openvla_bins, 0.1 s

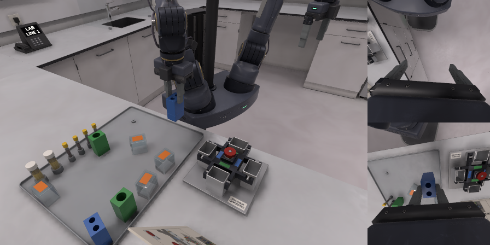R -29 -81 676, 2 78 62, 81 35 -46, 34. L 452 -292 748, 2 78 62, 80 -39 46, 110. Base. Camera 1471, -2 -78 -62

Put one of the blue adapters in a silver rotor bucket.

143 134 118 128 128 128 63 128 128 128 128 128 128 255 128 128 128
